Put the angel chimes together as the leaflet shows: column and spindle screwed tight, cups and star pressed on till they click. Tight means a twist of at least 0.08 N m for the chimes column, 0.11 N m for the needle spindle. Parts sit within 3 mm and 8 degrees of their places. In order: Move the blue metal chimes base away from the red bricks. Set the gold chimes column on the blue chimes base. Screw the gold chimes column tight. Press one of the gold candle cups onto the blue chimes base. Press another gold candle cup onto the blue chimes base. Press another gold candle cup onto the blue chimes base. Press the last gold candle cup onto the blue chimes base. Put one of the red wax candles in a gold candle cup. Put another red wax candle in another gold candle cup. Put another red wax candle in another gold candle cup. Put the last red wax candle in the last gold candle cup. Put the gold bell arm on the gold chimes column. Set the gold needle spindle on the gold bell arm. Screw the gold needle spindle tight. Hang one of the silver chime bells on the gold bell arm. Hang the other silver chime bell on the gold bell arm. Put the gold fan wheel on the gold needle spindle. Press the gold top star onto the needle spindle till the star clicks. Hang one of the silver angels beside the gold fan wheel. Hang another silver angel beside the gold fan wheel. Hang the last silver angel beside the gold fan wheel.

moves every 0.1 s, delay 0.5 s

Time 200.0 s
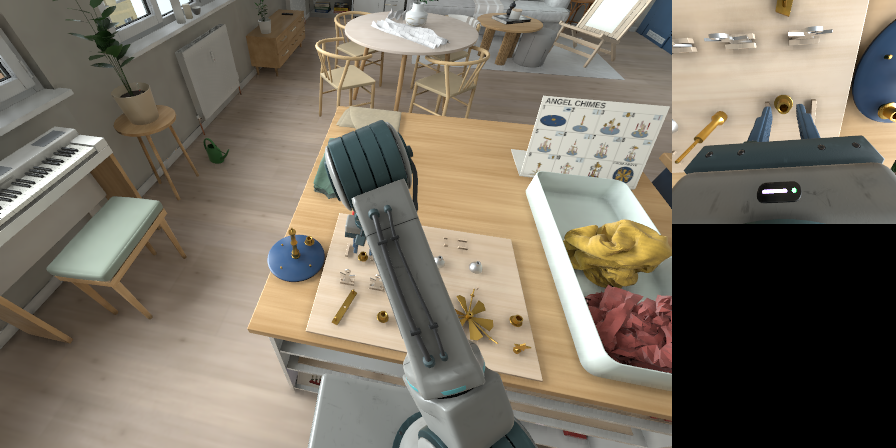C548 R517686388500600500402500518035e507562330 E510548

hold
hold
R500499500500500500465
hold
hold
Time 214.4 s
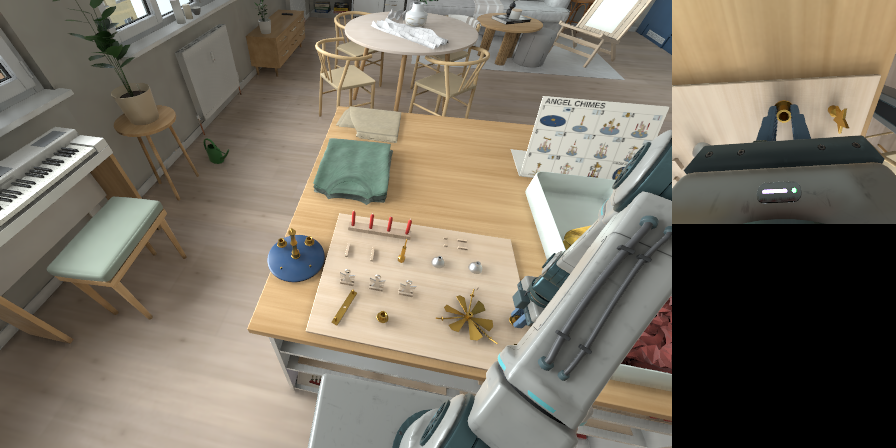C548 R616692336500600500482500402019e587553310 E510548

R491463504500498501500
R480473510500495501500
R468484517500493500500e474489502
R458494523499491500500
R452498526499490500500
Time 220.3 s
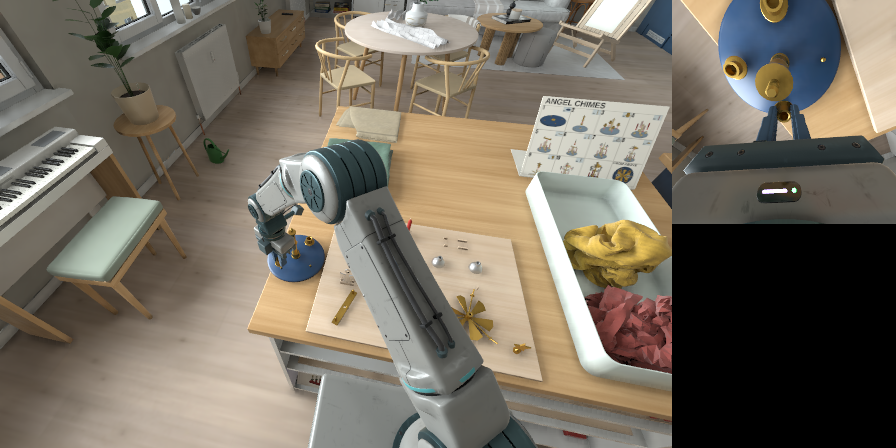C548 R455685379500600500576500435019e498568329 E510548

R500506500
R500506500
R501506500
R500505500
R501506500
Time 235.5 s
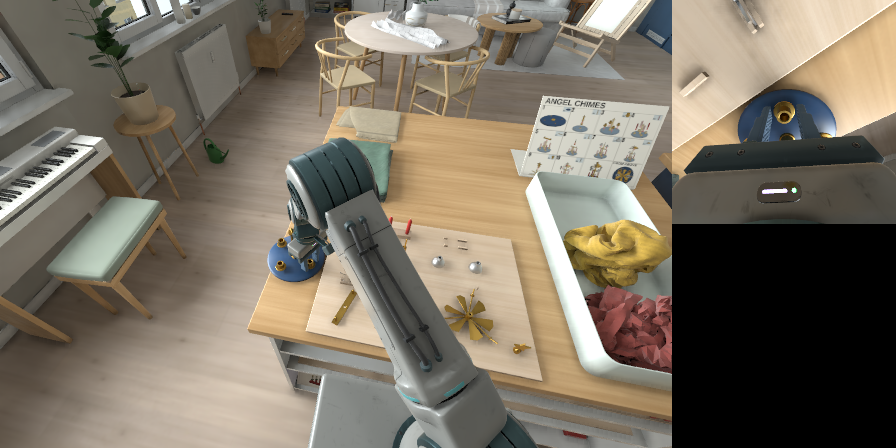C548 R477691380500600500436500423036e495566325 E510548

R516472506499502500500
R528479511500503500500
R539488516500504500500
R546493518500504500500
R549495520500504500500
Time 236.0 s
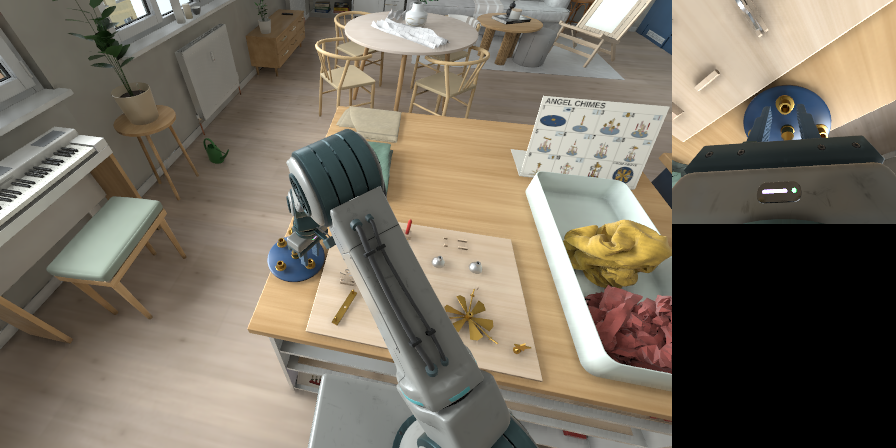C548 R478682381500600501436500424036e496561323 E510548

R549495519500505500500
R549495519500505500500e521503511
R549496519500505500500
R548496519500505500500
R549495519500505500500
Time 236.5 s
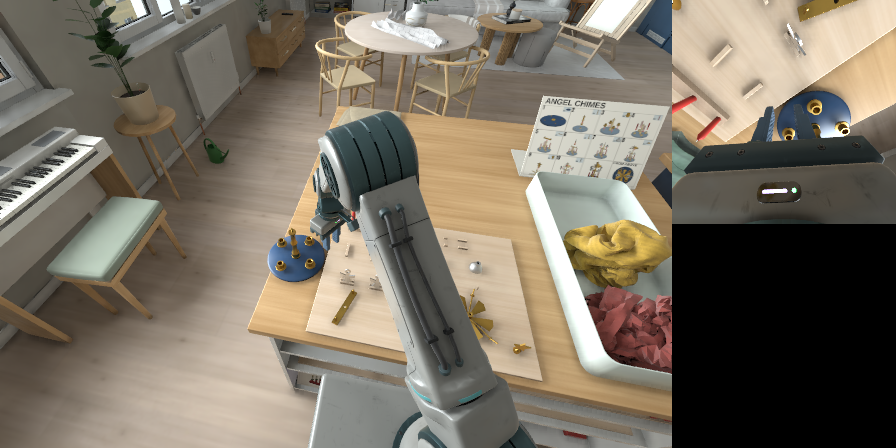C548 R495674388500600500431500428028e506556323 E510548

R549495520500505500500
R549496519500505500500
R548496519500504500500
R547495519500504500500
R544497517500504499500
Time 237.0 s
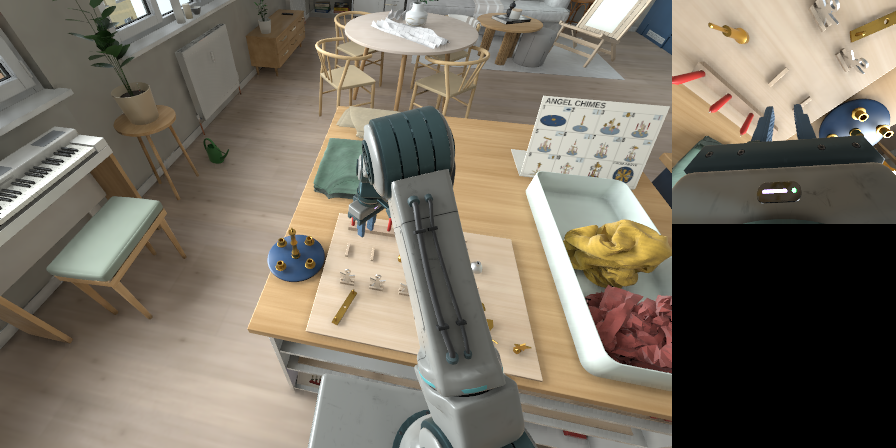C548 R521672398500600500425500434028e518557329 E510548

R537499515500504499500
R525502510500503500500
R513502505
hold
R501500500
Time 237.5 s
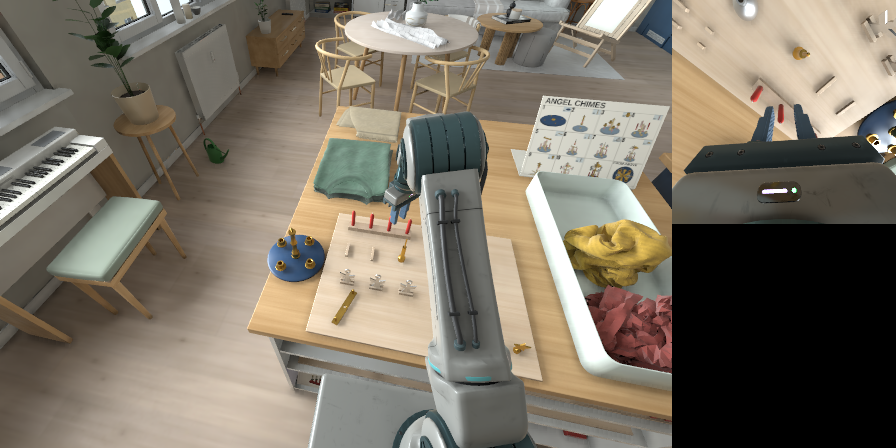C548 R546669408500600500420499440028e531561335 E510548

hold
hold
hold
hold
hold
hold
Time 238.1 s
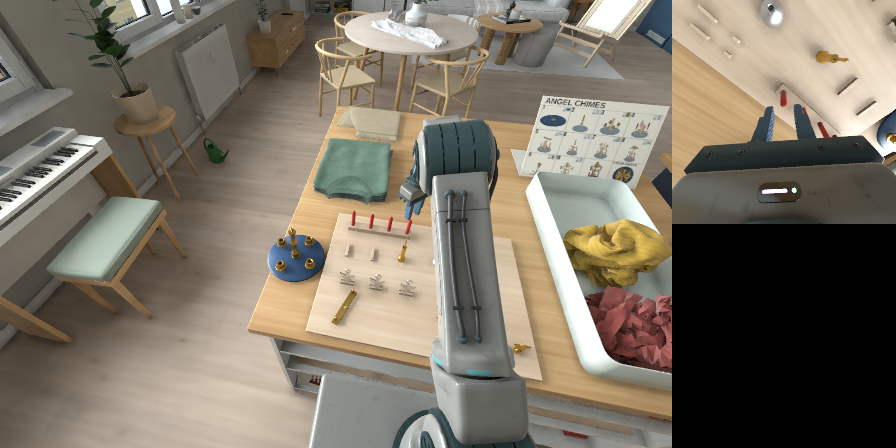C548 R555670411500600499418500443028e538565338 E510548

R500503500
R500507500501500500500
R500516500
R500522500
R500526500e497515509
R499525500
R499519500
R500511500
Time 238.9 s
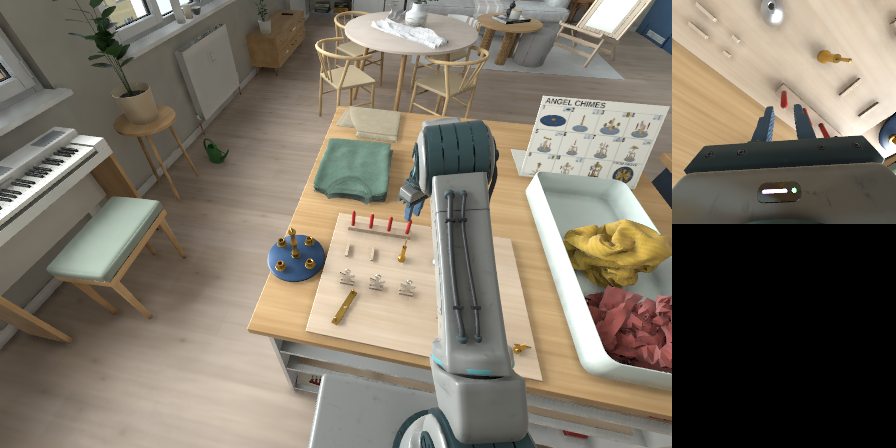C548 R555672411500600500418500443028e538566339 E510548

hold
hold
R500500500500500500472
hold
hold
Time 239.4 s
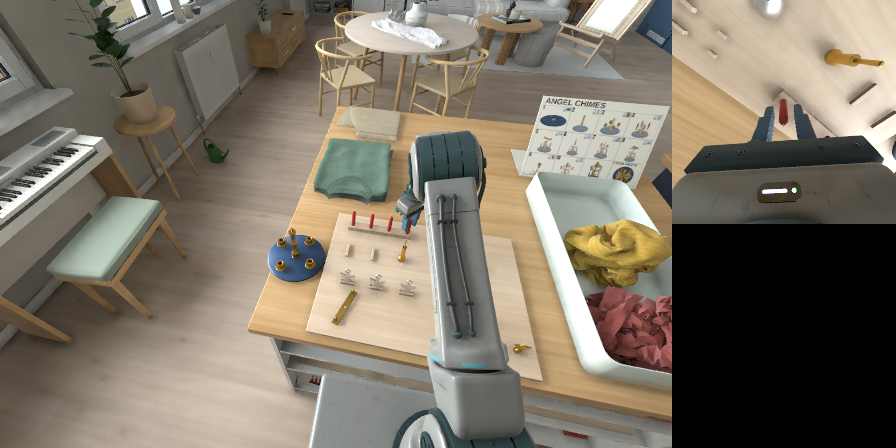C548 R555683411500600500418500443028e537572342 E510548

hold
hold
hold
R500494500
R500486500
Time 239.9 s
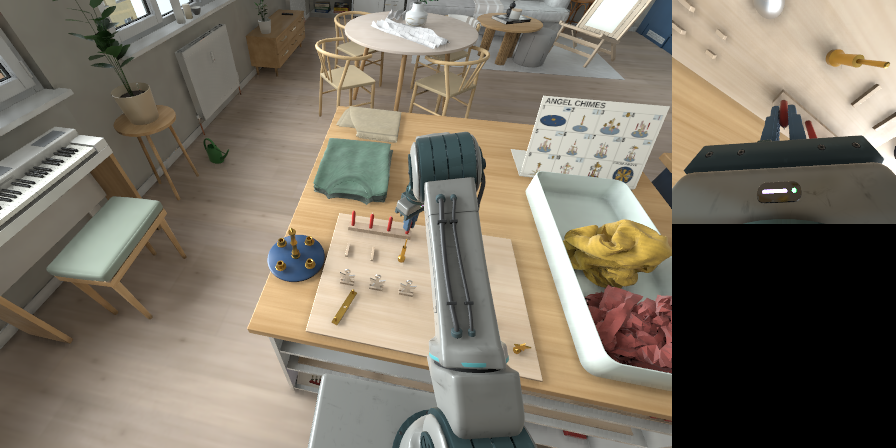C548 R555684411500600500418500443011e537573343 E510548

R500473500
R500464499
R500458500
R499457500
R493462500
R485470498
R470483497
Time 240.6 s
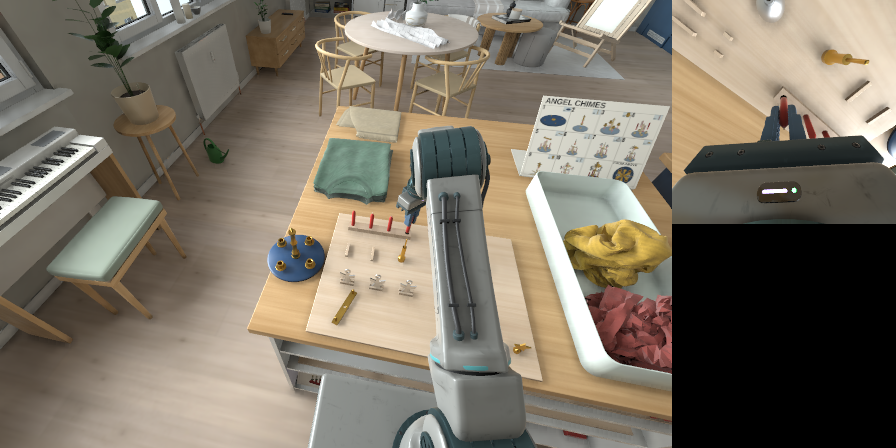C548 R555676411500600500418500443011e537570341 E510548

R458495496
R449503495
R446505495e470500495
R446506495
R446506495
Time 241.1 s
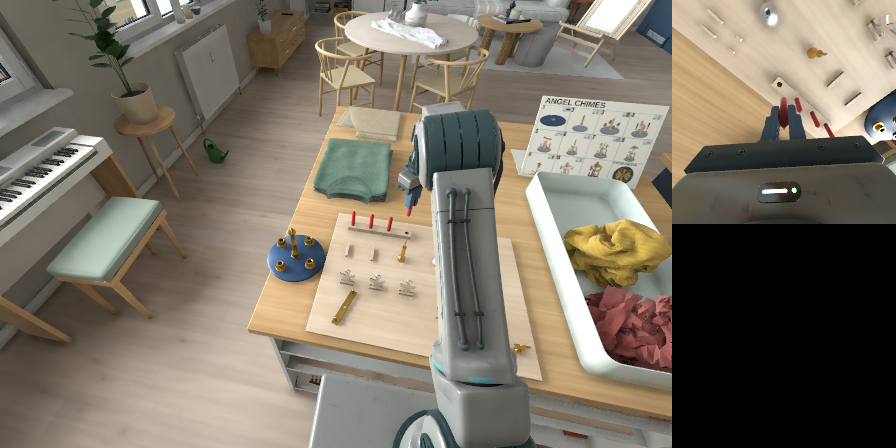C548 R551658411500600501418500443011e535559334 E510548

R446506495
R446506495
R446506496
R446507496
R446507495
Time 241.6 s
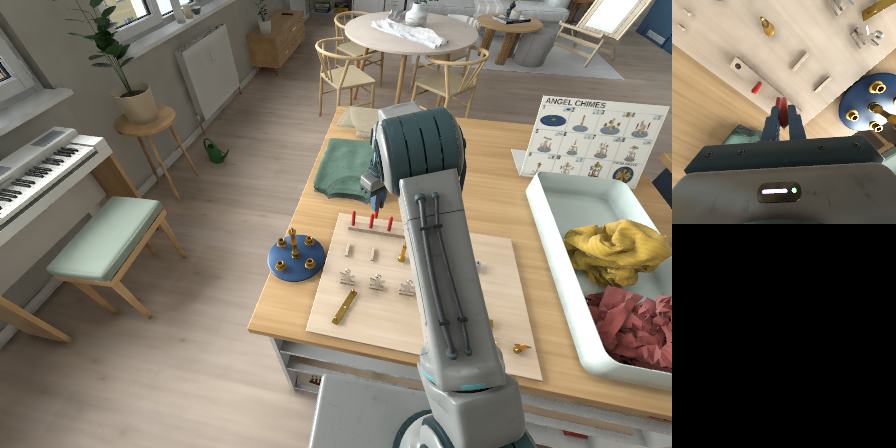C548 R524659408500600500418500443011e522558331 E510548

R445506495
R445506494
R446506495500500500500e471516496
R446506495
R447507495
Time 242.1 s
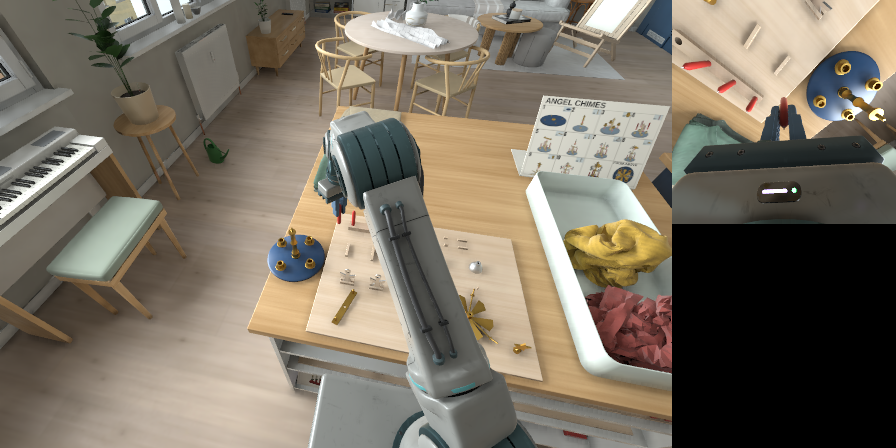C548 R496662406500600500418500443011e509561330 E510548

R453508496
R460509497
R473509498
R486508499
R496505500
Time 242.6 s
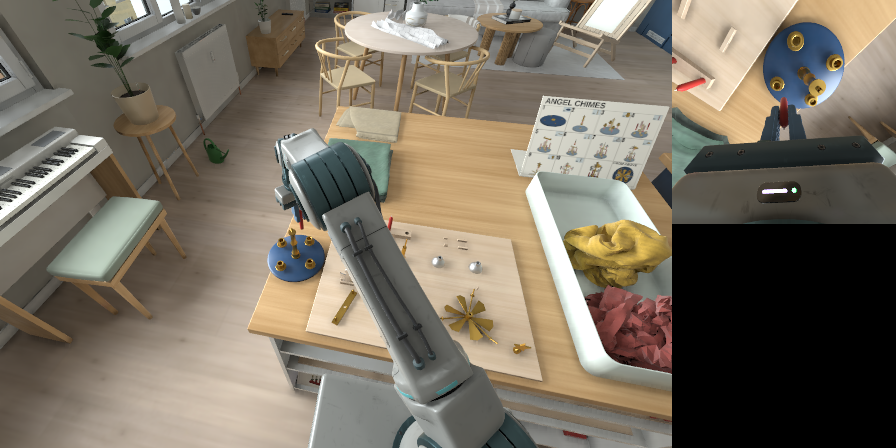C548 R467666403500600500418500443011e495569328 E510548

hold
hold
hold
hold
hold
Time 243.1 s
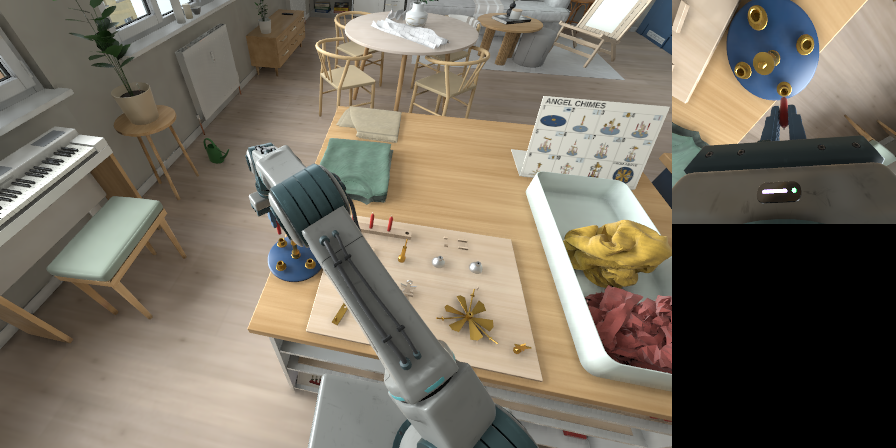C548 R452670402500600500418500443011e487578328 E510548

hold
R501500499
R502501497
R502502496
R502503496
R501504497
R501505498
R501506500
R500506500
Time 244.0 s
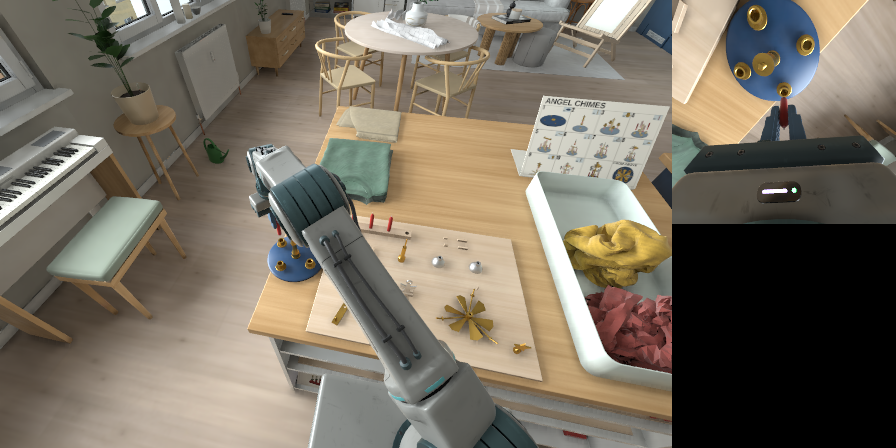C548 R452671402500600500418500443011e487578328 E510548

R500506500
R500505500
R501505500
R501505500
R500506500
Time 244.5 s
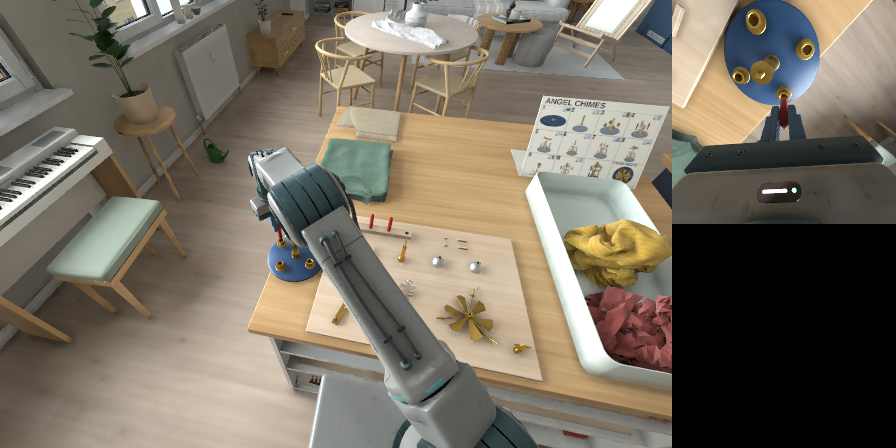C548 R453673400500600500418500443011e487578328 E510548

R500505500
R500505500
R500506500
R500506500
R500506500
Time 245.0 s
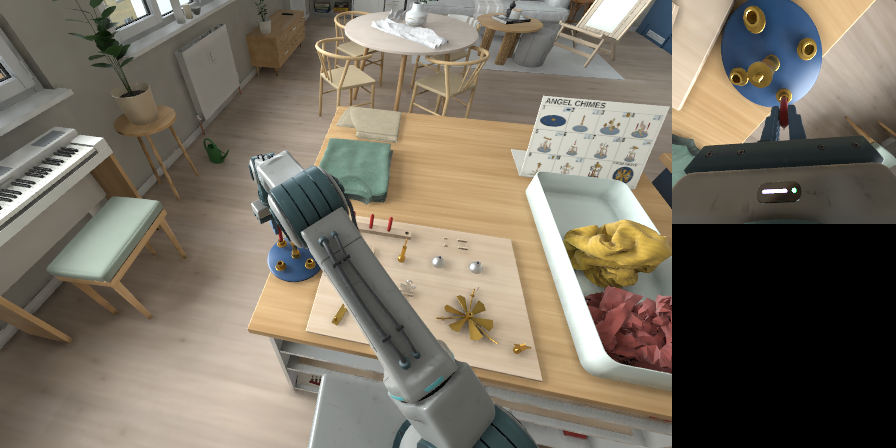C548 R453676400500600500418500443011e486579328 E510548

R501505500
R501505500
R500504500
hold
R500500500
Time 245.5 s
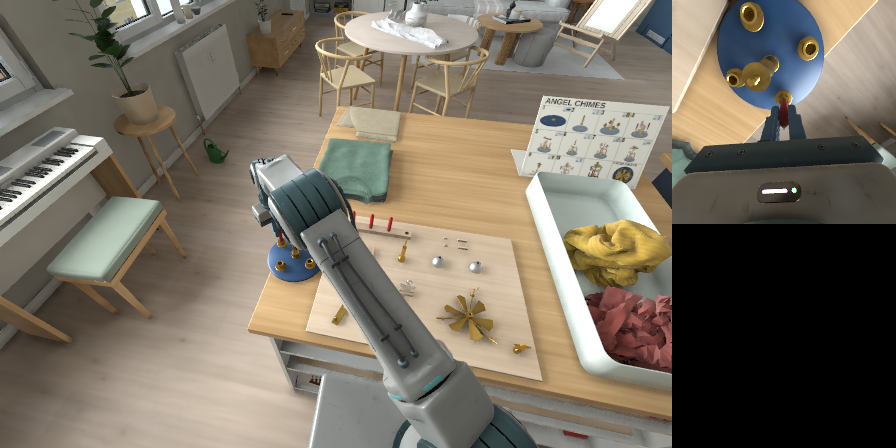C548 R453679401500600500418500443011e486581329 E510548

hold
hold
hold
hold
hold
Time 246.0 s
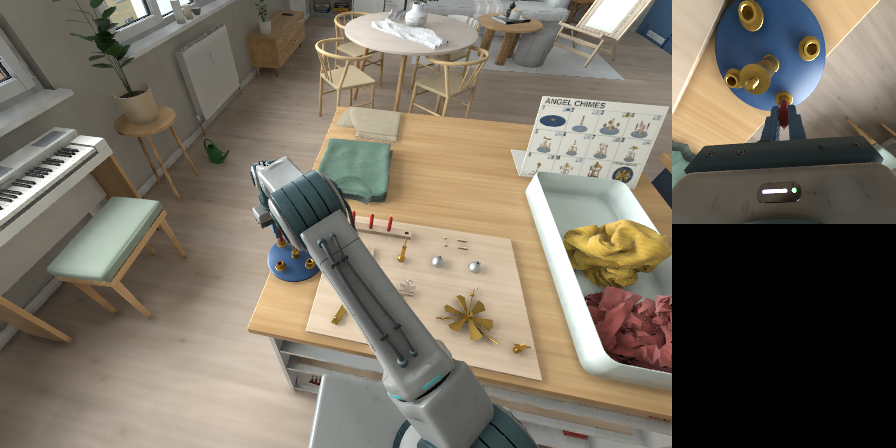C548 R453680401500600500418500443011e486582330 E510548

R500500500500500500516
hold
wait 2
R501497499
R501491500
R500481500
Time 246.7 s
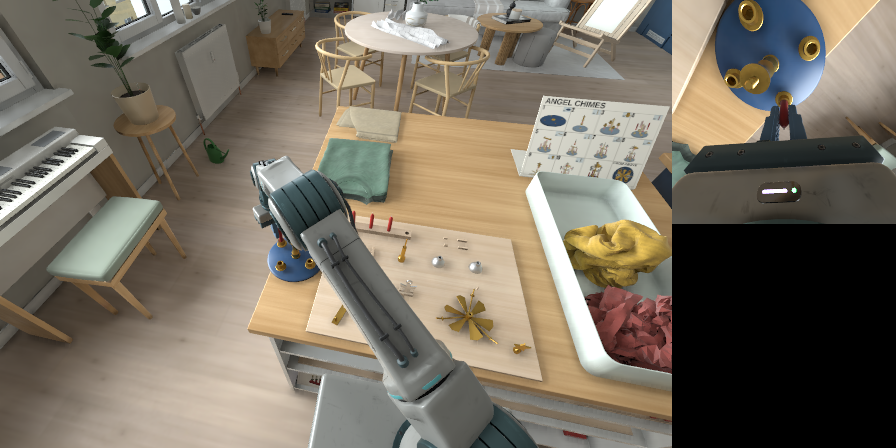C548 R453680401500600500418500443026e486582329 E510548

R500469500
R502462500
R507461501
R517469503
R532482505
R545495507
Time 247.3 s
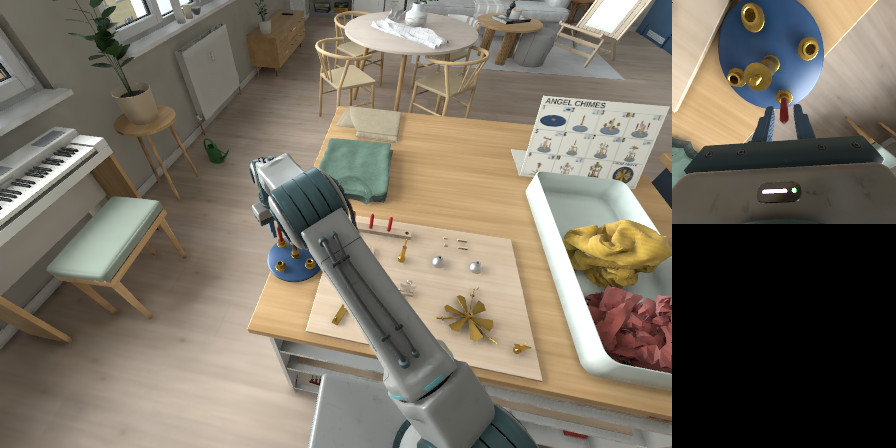C548 R453677401500600500418500443027e487579329 E510548

R553503508
R556506509
R557507509
R558507509e522495508
R558507508
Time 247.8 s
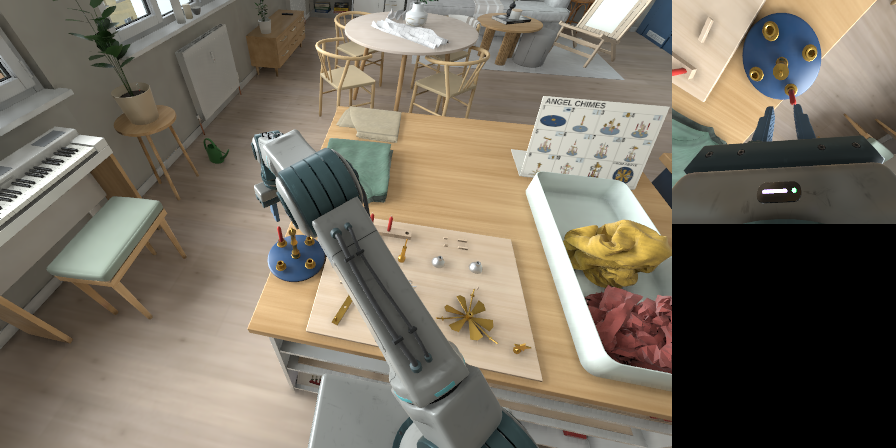C548 R460660402500600501418500443027e492569326 E510548

R557507509
R557507509
R557507509
R557507509
R557507508
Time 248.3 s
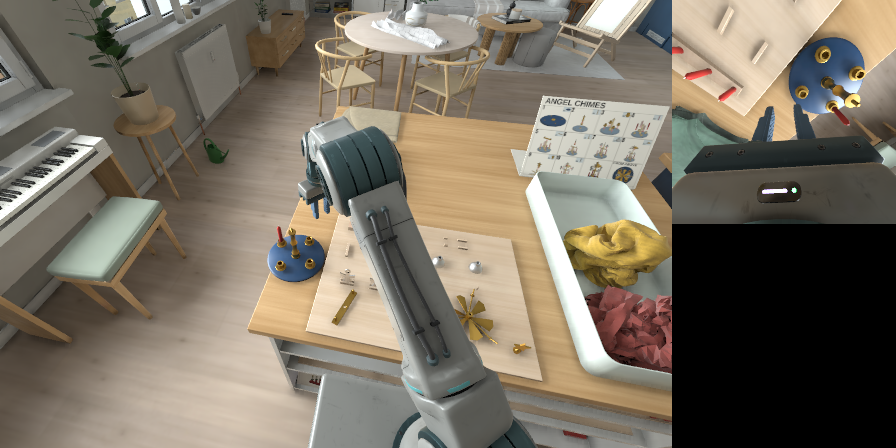C548 R488663406500600500418500443027e505564330 E510548

R555507508
R548506507
R535505506
R521503504
R509501501
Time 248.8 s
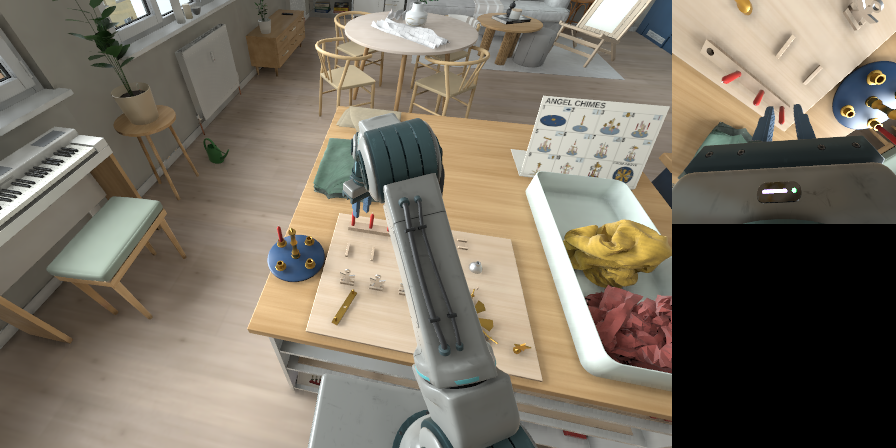C548 R518667411500600500418500443027e519564335 E510548

hold
hold
hold
hold
hold
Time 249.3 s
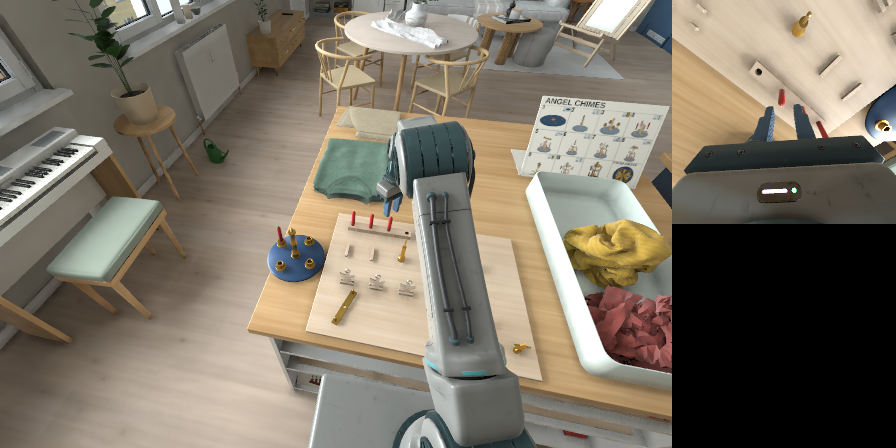C548 R540670414500600500418500443027e530566339 E510548

hold
R500503500
R499507500
R499516500
R500523500
R501526500
R501525500
R500518500
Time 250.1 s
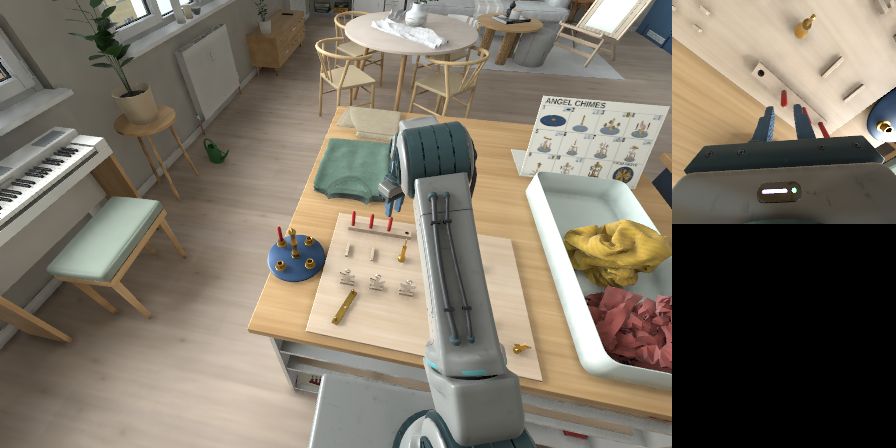C548 R540670414500600500418500443027e531567339 E510548

R500511500e496508504
R500504501
hold
hold
R500500500500500500473
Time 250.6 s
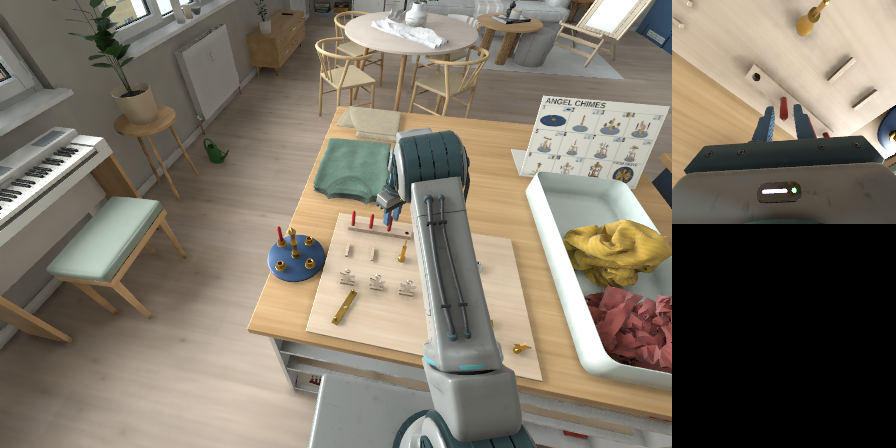C548 R540681414500600500418500443027e531572342 E510548

hold
hold
hold
hold
hold
hold
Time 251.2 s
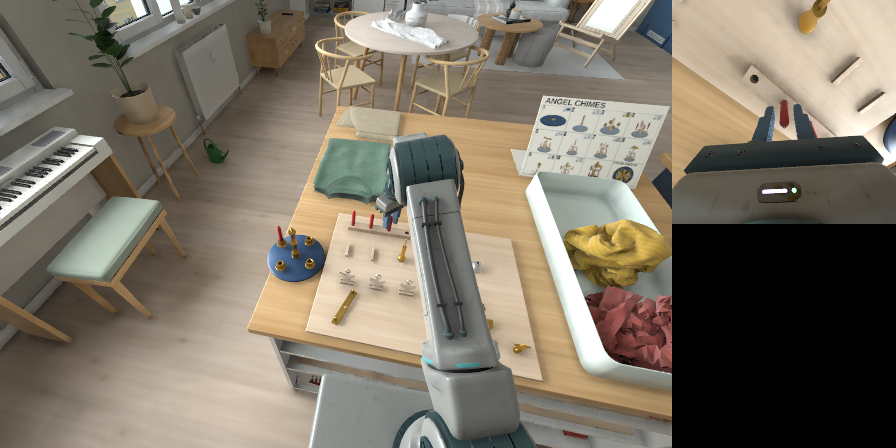C548 R540684414500600500418500443027e530574343 E510548

hold
R500494499
R500486499
R500473500
R500464500
R500458500499500500500
R500458500
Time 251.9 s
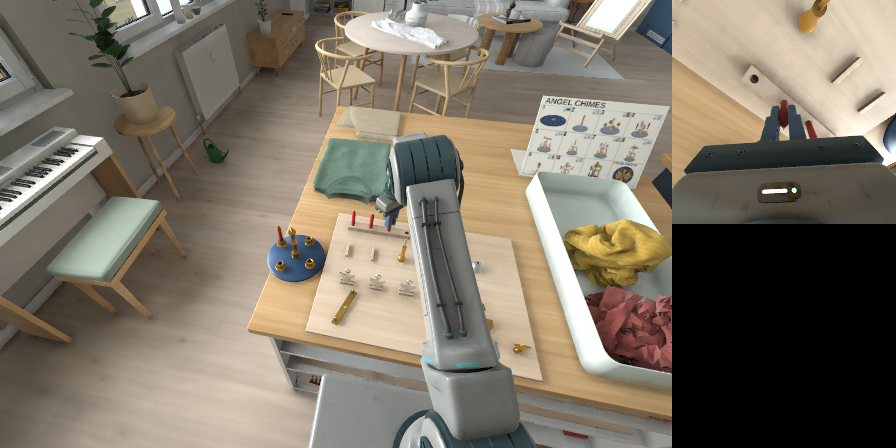C548 R540684414500600500418500443011e530574343 E510548

R495461499
R488468498
R475482496
R463496494
R453505492
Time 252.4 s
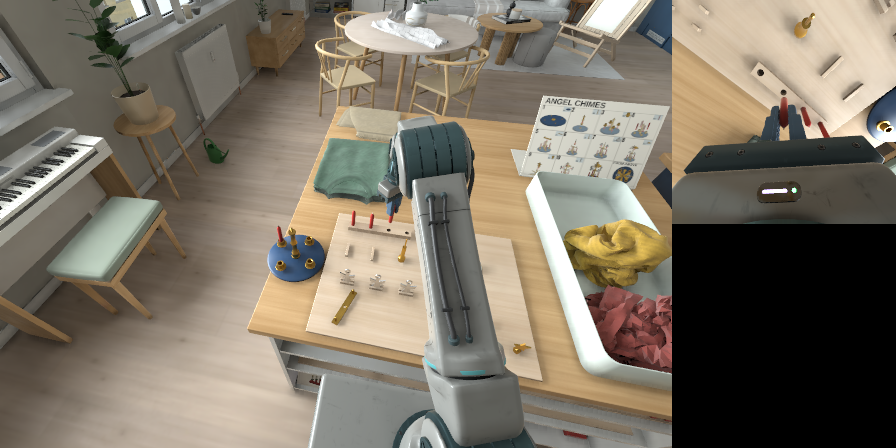C548 R540667414500600500418500443011e530567339 E510548

R448508492
R447511491
R447512491e470505495
R448511491
R448510492
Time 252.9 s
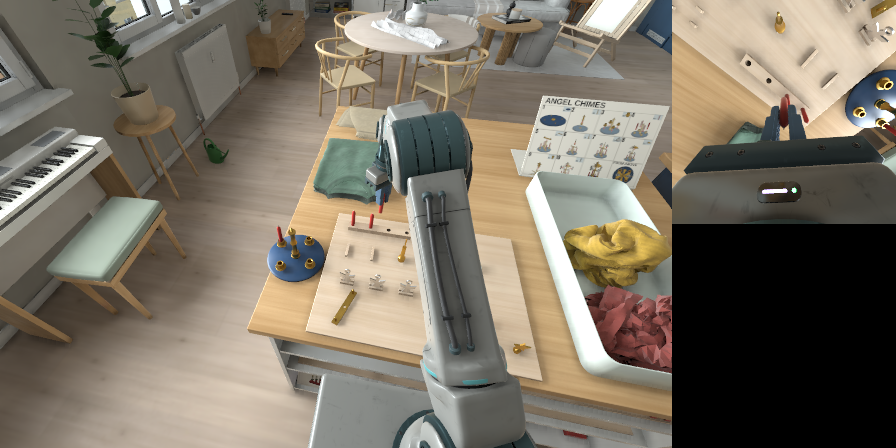C548 R528657412500600500418500443011e526560334 E510548

R447511492
R448511492
R452511492
R459511493
R473510495
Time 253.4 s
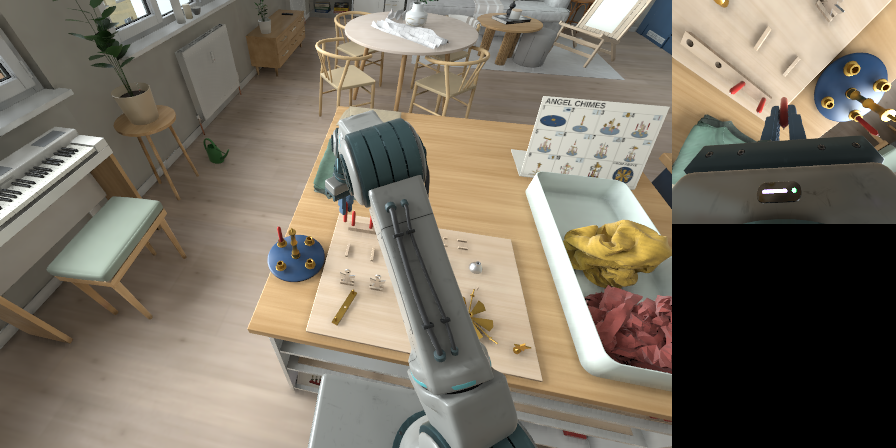C548 R501663408500600500418500443011e512562331 E510548

R485508497
R494504499
hold
hold
R501500500
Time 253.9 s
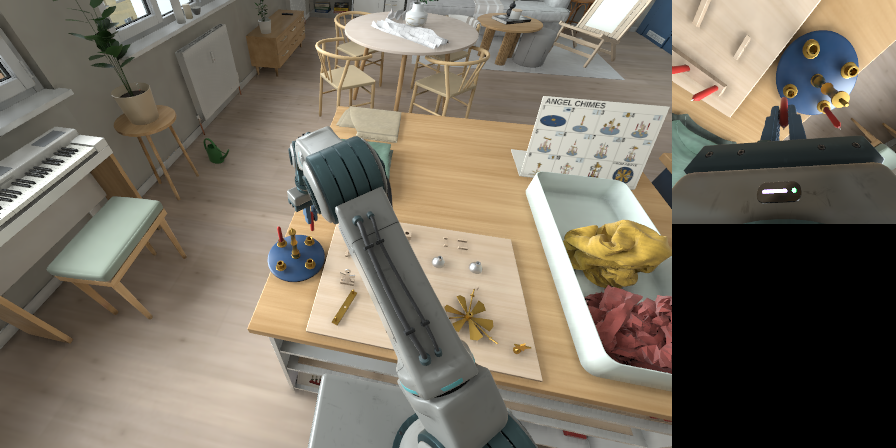C548 R476669404500600499418500443011e499568330 E510548

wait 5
R501500499
R502502498
R502503497
R502504497
R502504498
R501505499
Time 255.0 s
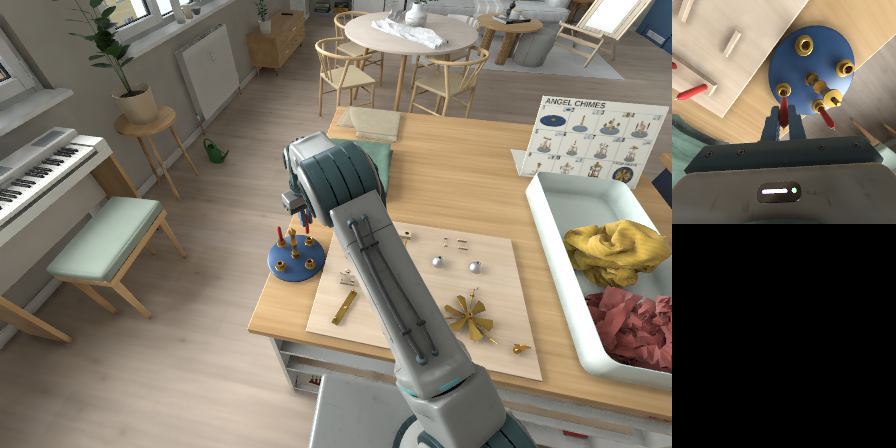C548 R474670404500600500418500443011e497570330 E510548

R500505500
R500505500
R500505500
R501506500
R500506500
